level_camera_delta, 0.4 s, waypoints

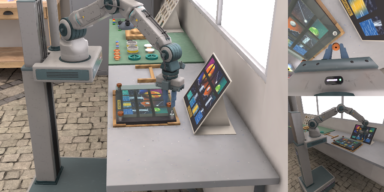R 107 718 1506, 0 100 0, 85 0 -53, 25. Base. Camera 822, 0 41 91, 100 0 0

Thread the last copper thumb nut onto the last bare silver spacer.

R511501518500403500490
